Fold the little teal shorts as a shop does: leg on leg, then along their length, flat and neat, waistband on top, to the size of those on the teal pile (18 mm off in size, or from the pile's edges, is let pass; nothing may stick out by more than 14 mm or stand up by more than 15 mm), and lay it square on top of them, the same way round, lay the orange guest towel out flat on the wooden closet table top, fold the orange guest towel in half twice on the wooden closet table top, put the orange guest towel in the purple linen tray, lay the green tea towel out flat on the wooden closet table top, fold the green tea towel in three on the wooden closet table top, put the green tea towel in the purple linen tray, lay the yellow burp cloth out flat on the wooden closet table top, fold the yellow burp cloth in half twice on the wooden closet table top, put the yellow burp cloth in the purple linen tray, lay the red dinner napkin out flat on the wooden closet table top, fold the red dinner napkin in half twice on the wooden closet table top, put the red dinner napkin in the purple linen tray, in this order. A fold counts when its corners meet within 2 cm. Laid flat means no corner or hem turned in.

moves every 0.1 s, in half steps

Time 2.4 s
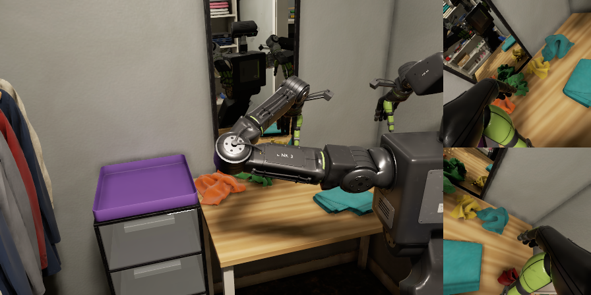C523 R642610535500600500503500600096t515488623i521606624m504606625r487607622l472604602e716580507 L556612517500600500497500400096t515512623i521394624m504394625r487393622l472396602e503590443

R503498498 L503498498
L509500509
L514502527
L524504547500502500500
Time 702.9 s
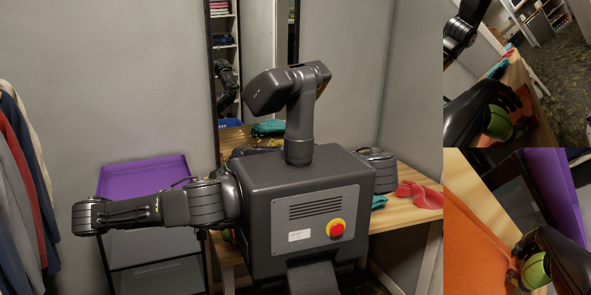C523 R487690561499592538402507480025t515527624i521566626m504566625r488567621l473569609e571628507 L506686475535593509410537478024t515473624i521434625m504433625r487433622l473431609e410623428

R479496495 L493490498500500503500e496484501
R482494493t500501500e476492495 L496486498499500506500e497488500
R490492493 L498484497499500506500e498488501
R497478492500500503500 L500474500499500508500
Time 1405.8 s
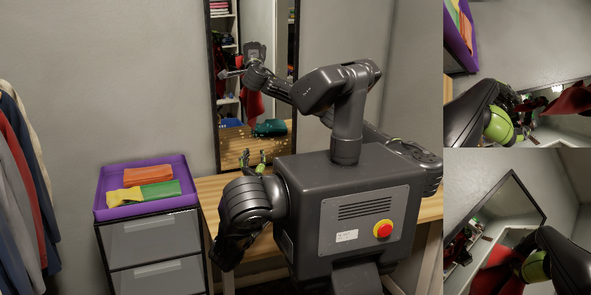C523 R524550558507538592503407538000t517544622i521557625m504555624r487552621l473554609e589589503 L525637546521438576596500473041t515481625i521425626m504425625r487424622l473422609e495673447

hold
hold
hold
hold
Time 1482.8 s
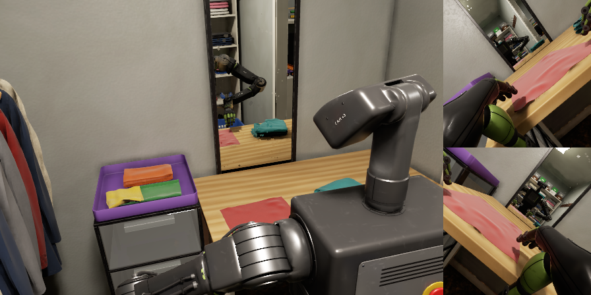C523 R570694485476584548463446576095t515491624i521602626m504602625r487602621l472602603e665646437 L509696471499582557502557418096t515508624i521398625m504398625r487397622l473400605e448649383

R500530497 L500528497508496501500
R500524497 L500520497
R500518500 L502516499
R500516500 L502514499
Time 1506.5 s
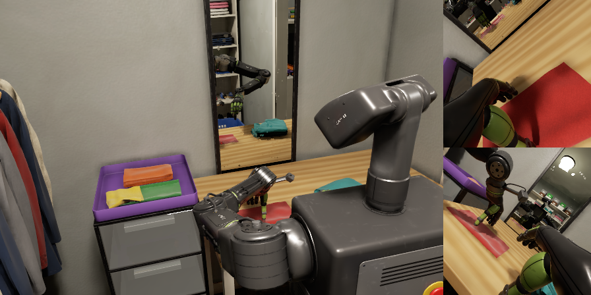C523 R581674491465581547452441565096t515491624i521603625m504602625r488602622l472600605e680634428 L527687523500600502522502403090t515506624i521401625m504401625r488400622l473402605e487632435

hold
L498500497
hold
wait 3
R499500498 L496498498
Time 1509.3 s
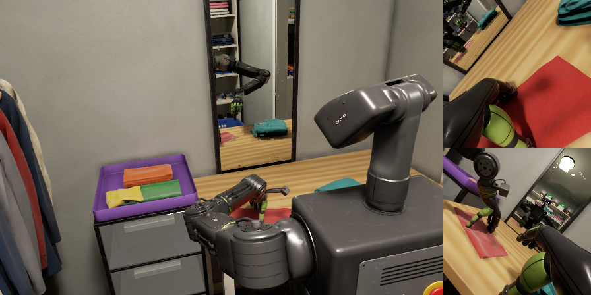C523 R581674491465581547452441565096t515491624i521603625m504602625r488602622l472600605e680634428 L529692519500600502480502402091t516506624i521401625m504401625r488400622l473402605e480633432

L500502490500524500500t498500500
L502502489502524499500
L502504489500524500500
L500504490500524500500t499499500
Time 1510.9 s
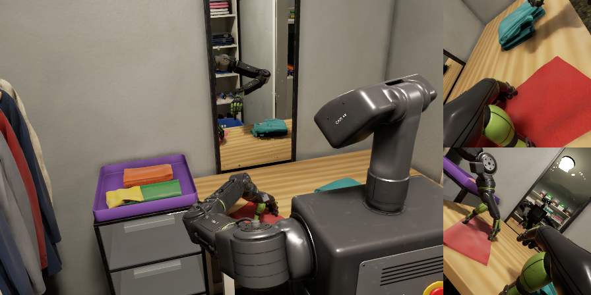C523 R581674491465581547452441565096t515491624i521603625m504602625r488602622l472600605e680634428 L532692513501600501421502438090t515506624i521401625m504401625r488400622l473402605e481634432

L500504490500524500500m500499500
L500504493500524500500
L498504494500526500500
L498504497499526498500
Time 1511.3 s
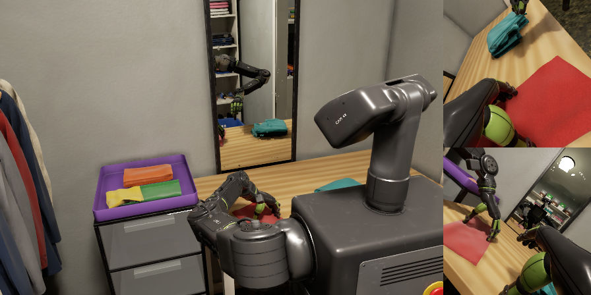C523 R581674491465581547452441565096t515491624i521603625m504602625r488602622l472600605e680634428 L532692512501600501412501453091t516506624i521401625m504400625r488400622l473402605e484634433

L498504497499524498500
L498504497500524500500m500500501
L498504497500526500500t498499500
L499504496500524500500
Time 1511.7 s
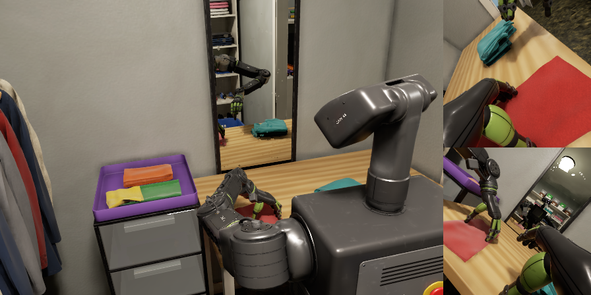C523 R581674491465581547452441565096t515491624i521603625m504602625r488602622l472600605e680634428 L532692513502600500404502471091t516506624i521401625m503401626r488400622l473402605e493632437

L499504496500520500500t498499500
L499504496500516500500
hold
L498504494t498498500m501500500
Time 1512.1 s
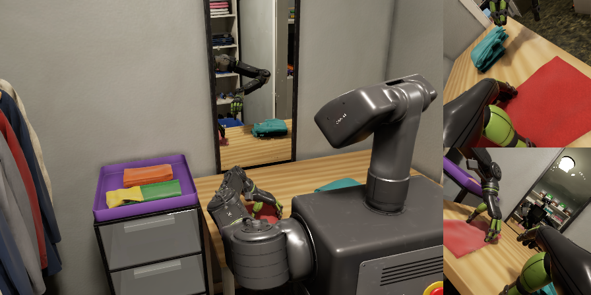C523 R581674491465581547452441565096t515491624i521603625m504602625r488602622l472600605e680634428 L532692513502600501402502479091t515507624i521401625m503401626r488400622l473402605e497630439

hold
hold
L499502496m501500500
L499498496
L499490496t499498501
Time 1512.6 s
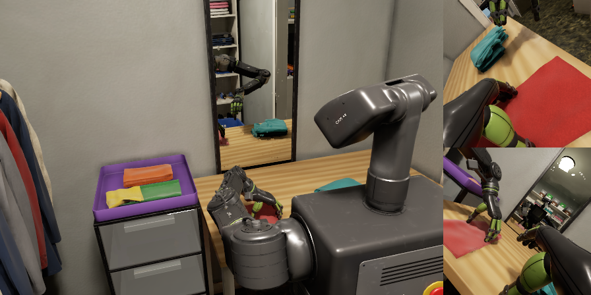C523 R581674491465581547452441565096t515491624i521603625m504602625r488602622l472600605e680634428 L532692513502600500402502479090t514506624i521401625m504400625r488400622l473402605e497630439

L498484497t499499501
R498496497 L496478495500496497500t501501500
L497474492504490495500t501502500i500499500m500499500r500499500l499498499
R494498495 L494472485506480491500e424512474
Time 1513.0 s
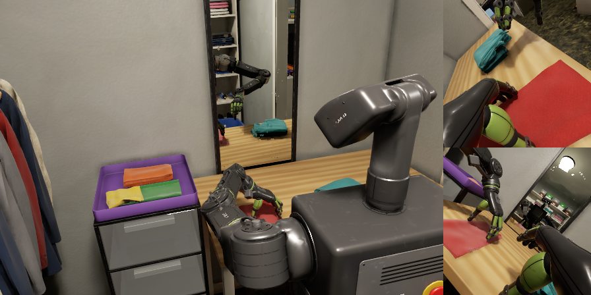C523 R581674491465581547452441565096t515491624i521603625m504602625r488602622l472600605e680634428 L532688512503600501403503476091t514506625i521400625m505400625r488400622l473402605e491631437

R490500493 L492468479506474488500t501502500i500499500r500498500l499497499e413514462
R486502491 L490468470507472485500e415518455
R485504489 L491468464505472484500t500501500i500499500m499499500r500498500l500498499e420516452
R485504489 L490470460505472484500
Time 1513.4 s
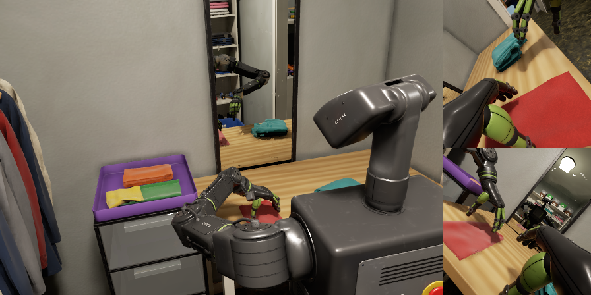C523 R578675490465581547452441565096t515491624i521603625m504603625r488602622l472600605e679636429 L530682507512599508410514458093t515508624i521399625m504399625r488398622l472399604e472634427

R483506487 L489476458505472486500t500501500i500499500m500498500l500499500
R482504489 L490482460506470488500
R479506488 L492492459508470487500
R475508489500498500500 L494500455511470487500
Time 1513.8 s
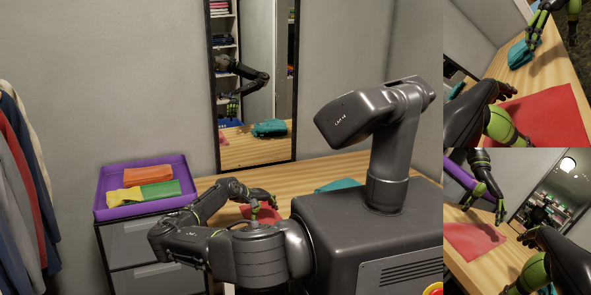C523 R574676488465581547452441565096t515491624i521603625m504602625r488602622l472600605e676639430 L529678499518597516424524440096t515508624i521398625m504398625r488397622l472400604e459635416

R471508487 L494502448512472489500
R467508485500498500500 L496504441511472492500
R463508483500496500500 L497508438511470492500
R461510484 L495510439513470491500
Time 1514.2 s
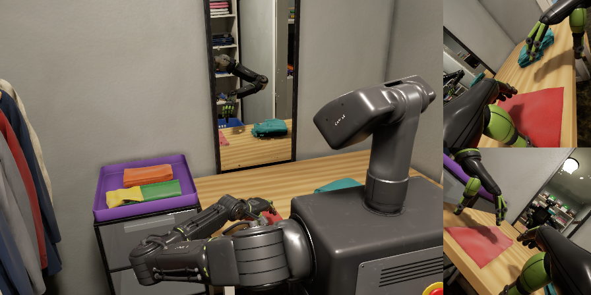C523 R567679485464581546450441564096t515491624i521603625m504602625r488602622l472600605e672644432 L528680488520594529440535428096t515508624i521398625m504398625r488397622l472400605e451641402

R460512482503498500500 L493514443513470491500
R463512483503498500500e470522510 L494516448511470492500
R467514485500498500500 L496518454511470492500
R472514488500498500500 L499518461514468492500
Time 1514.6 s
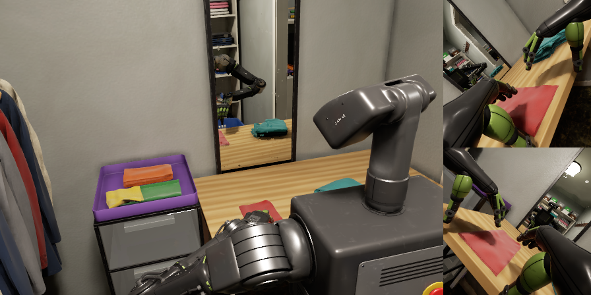C523 R558682481463581546449441563096t515491624i521603625m504603625r488602622l472600605e664650434 L526683476518588543463547420096t515508624i521398625m504398625r488397622l472400605e455659380

R480518490500496500500 L500520470514470492500
R491520494 L499518481512476493500
R498522497 L499520491512480496500
R500526500 L499526498513486498500
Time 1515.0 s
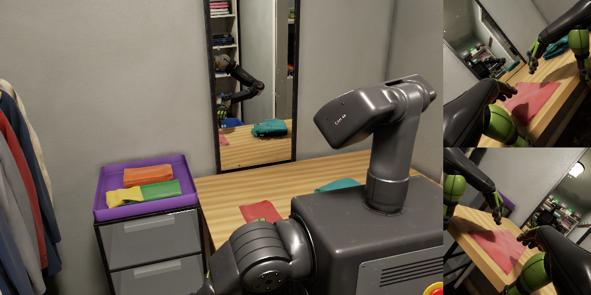C523 R556686480462581546448441562096t515491624i521603625m504603625r488602622l472600605e663652433 L526687473515584553478555419096t515508624i521398625m504397625r488397622l472400605e463667371

R502532499 L499532498513490498500
R502534499 L500536497512490499500
R500530500 L501536494510490497500
R501526502 L502530496509494499500
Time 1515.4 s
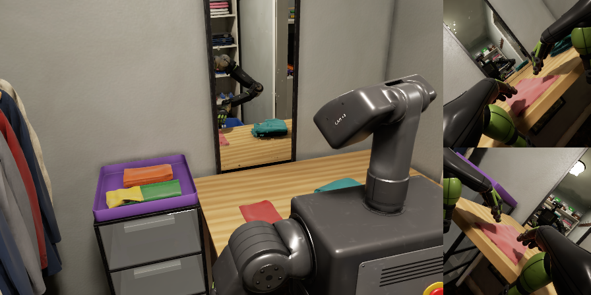C523 R556694481462581546448441562096t515491624i521603625m504603625r488602622l472600605e662655431 L526694473512578561485562423096t515508624i521398625m504397625r488397622l472400605e473674362

R500522500 L502526496507496500500
R499520498e496506498 L502520499
R500518497 L500518497
R500514497 L500516500
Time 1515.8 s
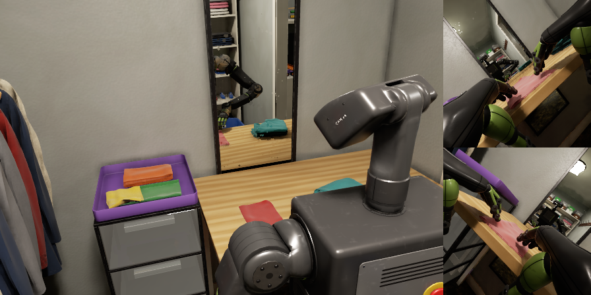C523 R556698481462580546448441562096t515491624i521603625m504603625r488602622l472600605e661657430 L526699473511576564486564425096t515508624i521398625m504397625r488397622l472400605e479677358

R500512500 L500514500
R500508500 L499508498
R500504500 L500504497
hold
